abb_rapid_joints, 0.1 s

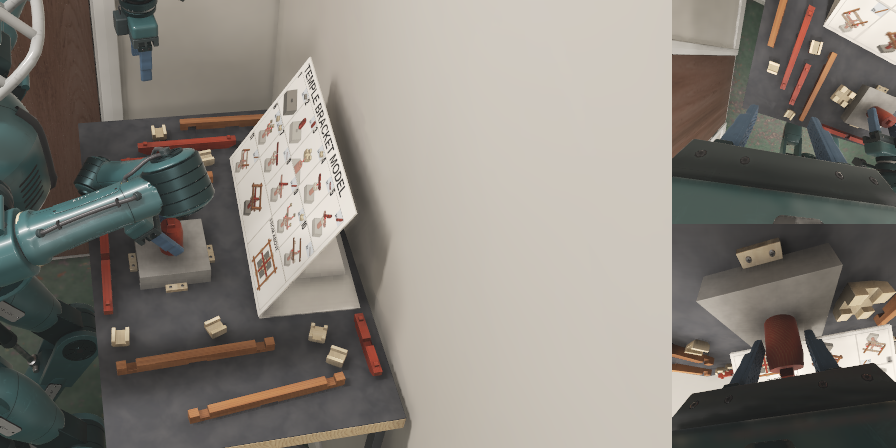R joints 111 0 -122 129 -124 76 -43, 357 -2 906, 60 1 -80, -1 100 0, 56. L joints 107 72 -82 124 -72 107 -119, 338 298 1078, 0 0 -100, 11 -99 0, 70. Torso joints 380. Base. Camera 233 -1152 2200, 24 64 -73, 96 -24 11
T_ROB_R: MoveAbsJ [111.0,0.4,-122.2,128.5,-123.5,76.1,-43.5], vmax, fine, tool0;
T_ROB_R: g_MoveTo 56.2;
T_ROB_L: MoveAbsJ [107.4,72.3,-82.2,123.6,-71.5,107.1,-119.0], vmax, fine, tool0;
T_ROB_L: g_MoveTo 69.7;
Set_torso [380.5];
Set_base [0.0,0.0,0.0];

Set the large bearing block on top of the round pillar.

T_ROB_R: MoveAbsJ [112.9,1.5,-120.5,129.2,-121.3,76.1,-44.9], vmax, fine, tool0;
T_ROB_L: MoveAbsJ [106.0,67.7,-82.3,124.9,-71.7,104.8,-104.9], vmax, fine, tool0;
Set_base [-0.1,0.0,0.0];
